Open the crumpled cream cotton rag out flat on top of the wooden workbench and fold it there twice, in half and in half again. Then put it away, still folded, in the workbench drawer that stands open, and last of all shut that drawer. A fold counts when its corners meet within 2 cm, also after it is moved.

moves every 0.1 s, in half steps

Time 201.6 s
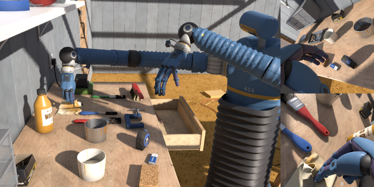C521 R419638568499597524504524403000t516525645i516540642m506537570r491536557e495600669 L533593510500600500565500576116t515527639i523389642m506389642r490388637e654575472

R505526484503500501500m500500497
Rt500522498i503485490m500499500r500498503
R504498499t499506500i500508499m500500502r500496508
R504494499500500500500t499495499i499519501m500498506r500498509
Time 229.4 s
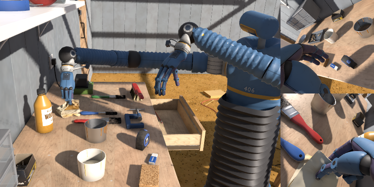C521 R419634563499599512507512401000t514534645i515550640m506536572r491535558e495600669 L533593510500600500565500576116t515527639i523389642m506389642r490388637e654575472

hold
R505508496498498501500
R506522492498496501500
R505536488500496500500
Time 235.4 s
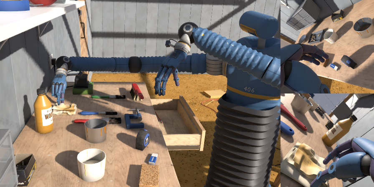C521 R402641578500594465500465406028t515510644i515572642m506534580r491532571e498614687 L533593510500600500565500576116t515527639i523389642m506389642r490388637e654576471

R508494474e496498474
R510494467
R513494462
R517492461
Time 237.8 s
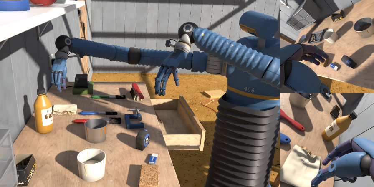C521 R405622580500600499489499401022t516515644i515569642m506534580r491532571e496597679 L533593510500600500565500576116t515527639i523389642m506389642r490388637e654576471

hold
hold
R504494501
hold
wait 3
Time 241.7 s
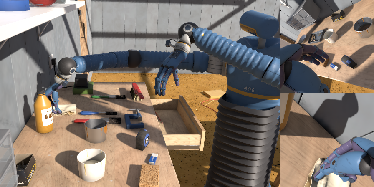C521 R403645559519598500402519496000t516529644i516553642m506535581r491532570e495597657 L533593510500600500565500576116t515527639i523389642m506389642r490388637e654575472

R506502498502500499500t498497500i499504500
R509500501502500506500
R511500503500500506500t499495500i500508501
R511500503500500506500t499497500i500506501
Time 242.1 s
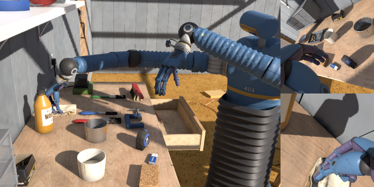C521 R404645559516599500401516496003t516527644i515556641m506534581r491532570e495597658 L533593510500600500565500576116t515527639i523389642m506389642r490388637e654575472

R513500500500500506500t498493500i499510501
R513500500500500506500i499508502
R511500501499500504500t498491500i499511502
R511500501499500504500
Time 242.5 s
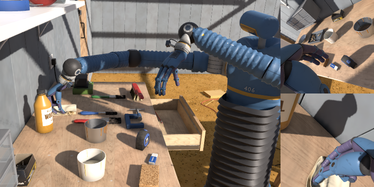C521 R405645559512599500401512496011t515521644i515561641m506533581r491532570e495597661 L533593510500600500565500576116t515527639i523389642m506389642r490388637e654575472

R509500501501500504500t499490500i500513502
R509500501501500504500i500511502
R509500501t498489499i500514501
R509502501499500503500i500512501
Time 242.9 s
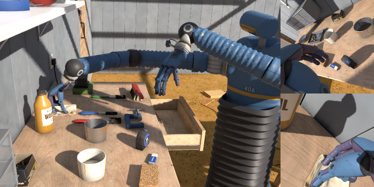C521 R407645559510600500401510496024t515512644i515569641m506533581r491532570e495597663 L533593510500600500565500576116t515527639i523389642m506389642r490388637e654576472

R509502501t498489498i500515501
R509500501501500502500t500496499i500514501
R509500501501500502500t500498500i500514502
R511502501501500502500t500498500i500514501
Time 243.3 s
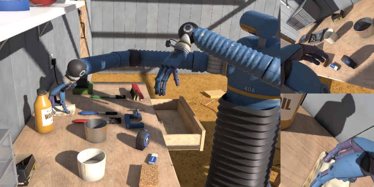C521 R408645559507600500400507496033t515508644i515579642m506534581r491532570e495597665 L533593510500600500565500576116t515527639i523389642m506389642r490388637e654576472

R511502501501500502500
R509502501501500502500t500496499i500511500
R509502501501500502500t499496499
R509502501501500502500t499494499i499509501
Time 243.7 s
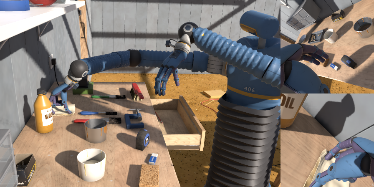C521 R409645559505600500400505496040t516505643i515586641m506534581r491532570e495597667 L533593510500600500565500576116t515527639i523389642m506389642r490388637e654576472

R509502501t499493499
R509502501500500500500t499492499
R509502503500500500500i500506500
R509502503500500500500t500496499i500507500
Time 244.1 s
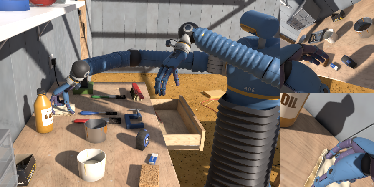C521 R411645559503600500400503496051t515496642i515592642m506534581r491532570e495598668 L533593510500600500565500576116t515527639i523389642m506389642r490388637e654575472

R509502501500500500500i500505500
R507502502500500500500t500503501i500497501m500500499
R507502502t500511503i501487500m500500496r500500497
R505500503t500518504i501478499r500500496
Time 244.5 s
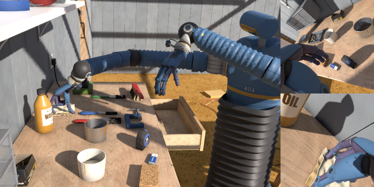C521 R411645559502600500400502496044t515502644i515588642m506534578r491532569e495598669 L533593510500600500565500576116t515527639i523389642m506389642r490388637e654575472

R505490503502498499500t500520503i501476497m501500496
R505476503500496500500t501521502i501478497m501500496r500501496
R507462502500488500500t501520500i501485497r500501496e500488500
R510456505501480502500t500511499i500493499m500500496e501484510
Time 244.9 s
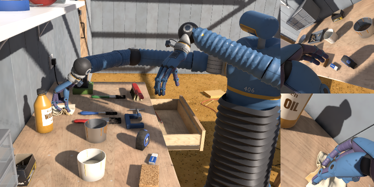C521 R412641560502600500401502490010t517524646i516561639m507536575r491533564e495596671 L532593510500600500565500576116t515527639i523389642m506389642r490388637e654576472

R513460508499474503500t499505499i500499501m500500496r500501497
R514470510499472503500t498488498i499509504m500499503r500499507
R511480509499476503500t498485498i499512503
R508486504499484503500t498483498i499513502
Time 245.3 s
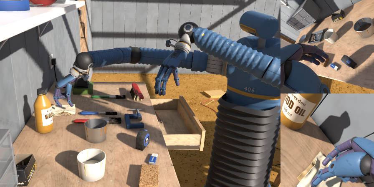C521 R414636561500600500404500474022t516516644i515568642m506536576r491532568e496595677 L533593510500600500565500576116t515527639i523389642m506389642r490388637e654576472

R505492503t499488499i500511501
R504494501500498500500i500507500m500500502
Rm500500502
hold
Rm500499502
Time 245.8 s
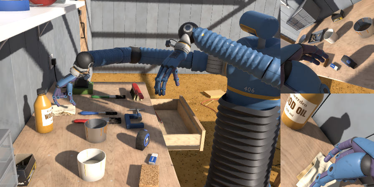C521 R414635561500600500404500470039t515504643i515579642m506536578r491532570e496595678 L533593510500600500565500576116t515527639i523389642m506389642r490388637e654576472

R503496501500496500500t500503500i500496500
R501494504498490501500t500507500i500493500m500499502
R501494508497482503500t499510501i500495500
R502494512497472503500t499505500i500495500
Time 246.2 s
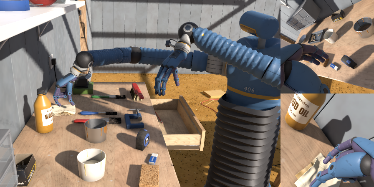C521 R414635562499600498408498461029t516510644i515573642m506536580r491532570e496596680 L533593510500600500565500576116t515527639i523389642m506389642r490388637e654576472

R501496515495466504500t499501500i500499500
R501496515494462502500t499504500i500496499m500499499r500500499
R501496515494462502500t499501500i500499500m500499501r500500501
R501496515495462504500i500499500
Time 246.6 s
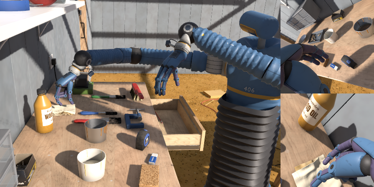C521 R413635565498600495422495438027t516511644i515570642m506536580r491532570e497598687 L533593510500600500565500576116t515527639i523389642m506389642r490388637e654576472

R501494515495462504500t499504501i500497500m500498498r500500498
R499494515494462502500t499500500i500501500m500498501r500499500e504508511
R499494515494464502500t499504500i500497499m500499499r500500499
R500492513495464504500t499504500m501499497r500501498
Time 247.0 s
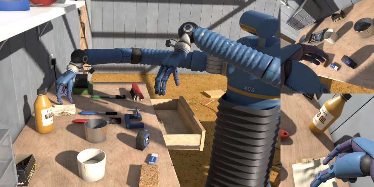C521 R412635568497599490442491419025t516512644i515569641m506535579r491531570e498599691 L533593510500600500565500576116t515527639i523389642m506389642r490388637e654575472

R500498513495462504500i500497500m501500496r500500496
R499498515494462502500t499501500i500501501m500498502r500500501
R499494515494462502500m500499501
R499494515494462502500m500499501
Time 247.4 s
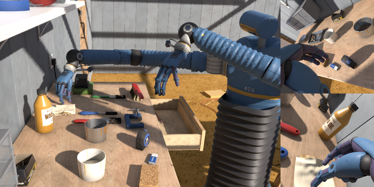C521 R411635571499599486467486407024t516513644i515569642m506536579r491532570e498602691 L533593510500600500565500576116t515527639i523389642m506389642r490388637e654575471

R499494515495462504500m500499501
R500496513495462504500r500500501
R500494513495462504500e491510467
R498496513495462504500e493506465
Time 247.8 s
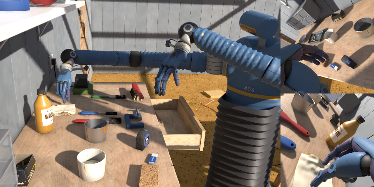C521 R411635573501598482495482402024t516513644i515569642m506536579r491532571e498604688 L533593510500600500565500576116t515527639i523389642m506389642r490388637e654576471

R499498515495464504500
R500500513496468501500
R501512508498476501500
R501524504498486501500
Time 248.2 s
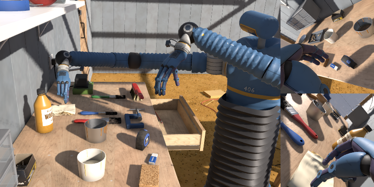C521 R410637575504598479516479404024t516513644i515569642m506536579r491532571e497606683 L533593510500600500565500576116t515527639i523389642m506389642r490388637e654576471

R503528501
R503522501
R503512503
hold
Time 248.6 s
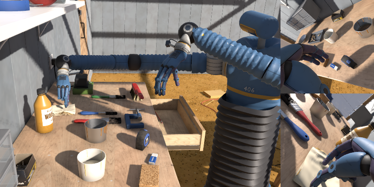C521 R410642576504598479517479404024t516513644i515569642m506536579r491532571e497608683 L533593510500600500565500576116t515527639i523389642m506389642r490388637e654576471

R501496508
R500494513
R500494513
R501496508
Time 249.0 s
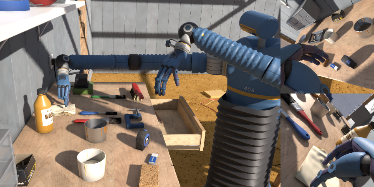C521 R409642578504598479517479404024t516513644i515569642m506536579r491532571e497608684 L533593510500600500565500576116t515527639i523389642m506389642r490388637e654576471

R500486506503500501500
R499468504504500501500
R492448502511498503500
R482436504523498505500e489454434
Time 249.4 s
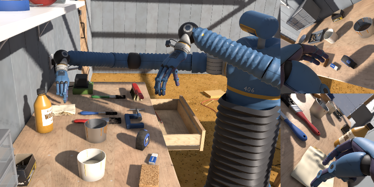C521 R407636579503599485518485403024t516513644i515569642m506536579r491532571e497606682 L533593510500600500565500576116t515527639i523389642m506389642r490388637e654576471

R478438505527500506500
R481450506523502505500
R489472504516500503500
hold
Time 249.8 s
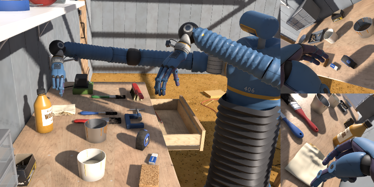C521 R403628581500600499518499402024t516513644i515569642m506536579r491532571e495597671 L533593510500600500565500576116t515527639i523389642m506389642r490388637e654576471

R501494502 L503496501
hold
hold
hold
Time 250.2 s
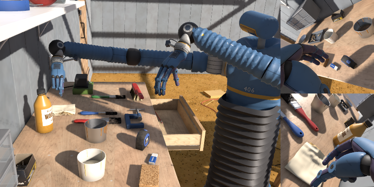C521 R403628581500600500518500402024t516513644i515569642m506536579r491532571e495597671 L532593510500600500565500576116t515527639i523389642m506389642r490388637e654576472

hold
R504496499
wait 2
R504496501
hold
R504498501
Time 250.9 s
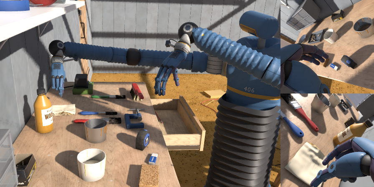C521 R403628581500600500518500402024t516513644i515569642m506536579r491532571e495597671 L533593510500600500565500576116t515527639i523389642m506389642r490388637e654576472

R508510499
R513526500500498500500
R517546501498496501500
R518558503497494499500
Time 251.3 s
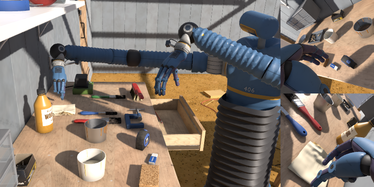C521 R405633580500600500519500402024t516513644i515569642m506536579r491532571e495600673 L533593510500600500565500576116t515527639i523389642m506389642r490388637e654576472

R516556503
R510544499498498501500
R506528500e498514492
R504516501e498506488
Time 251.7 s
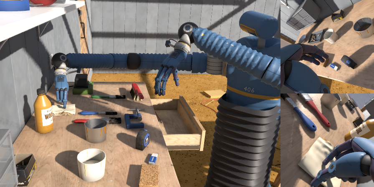C521 R407645581500600498522498402024t516513644i515569642m506536579r491532571e496605676 L532593510500600500565500576116t515527639i523389642m506389642r490388637e654576471

hold
hold
R503500501
Rt499502500i500499500
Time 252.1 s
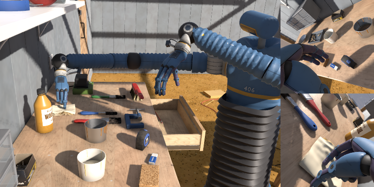C521 R407646580500600498522498402025t516512644i515568642m506536579r491532571e496605676 L533593510500600500565500576116t515527639i523389642m506389642r490388637e654576472

Rt499505500i500496500
hold
Rt499505500i500496500
Rt499505500i500496500
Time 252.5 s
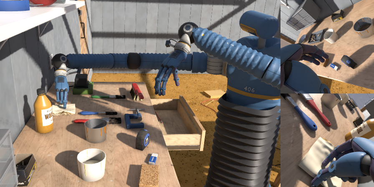C521 R407646581500600498522498402021t516515644i515565642m506536579r491532571e496605676 L533593510500600500565500576116t515527639i523389642m506389642r490388637e654576472

Rt499505500i500496500
Rt499505500i500496500
Rt499505500i500496500
Rt499505500i500496500
Rt499505500i500496500
Rt499505500i500496500
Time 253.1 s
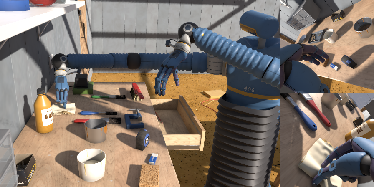C521 R407646580500600498522498402015t516518644i515560642m506536579r491532571e496605676 L533593510500600500565500576116t515527639i523389642m506389642r490388637e654576472

Rt499505500i500496500
Rt499505500i500496500
Rt499505500i500496500
Rt499505500i500495500
Rt499505500
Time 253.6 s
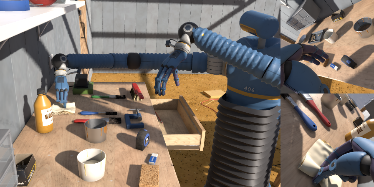C521 R407646580500600498522498402009t516521644i515555642m506536579r491532571e496605676 L533593510500600500565500576116t515527639i523389642m506389642r490388637e654576472

Rt499505500i500495500
Rt499505500i500495500
Rt499505500
Rt499505500i500495500
Ri500495500
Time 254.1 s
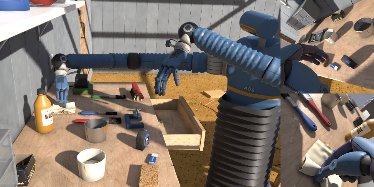C521 R407646580500600498522498402005t516523644i515550642m506536579r491532571e496605676 L533593510500600500565500576116t515527639i523389642m506389642r490388637e654576472

Rt499505500i500498500
Ri500501500
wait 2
Rt499505500
Rt499506500i500494497r500500499
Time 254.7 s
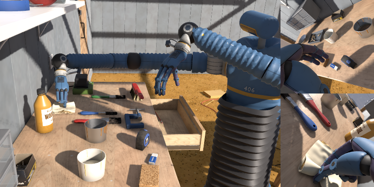C521 R407646580500600498522498402003t516524644i515550642m506536580r491532571e496605676 L533593510500600500565500576116t515527639i523389642m506389642r490388637e654576472

Rt500518499i502484492m501499497r500500496
Rt501530497i504475486m501500496
Rt501532496i505477487r500500496
Ri505476487m500500496r500501496
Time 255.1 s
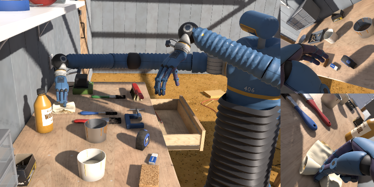C521 R407646581500600498522498402000t516528644i515545640m507537578r491532566e496605676 L533593510500600500565500576116t515527639i523389642m506389642r490388637e654576472

Rm500500496
Rt501531496r500501497
Rm500500496r500501497
Rt501532496i505475486r500501497
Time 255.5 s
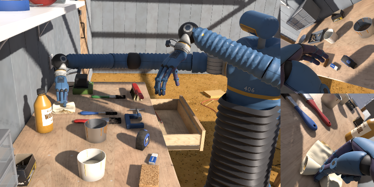C521 R407646581500600498522498402000t516528644i515545640m506537576r491533562e496605676 L533593510500600500565500576116t515527639i523389642m506389642r490388637e654576472

Rm500500496r500501497
R504488499r500501497
R505474496497498499500m500500496
R508452491495498497500r500502498
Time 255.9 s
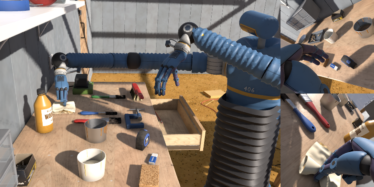C521 R407643580501600497522497403000t516528644i515545641m506538574r491535558e496604676 L532593510500600500565500576116t515527639i523389642m506389642r490388637e654576472

R511434488493498498500
R515422489494498500500m500500496
R519418488e499474484
R521416487498498501500e498470480
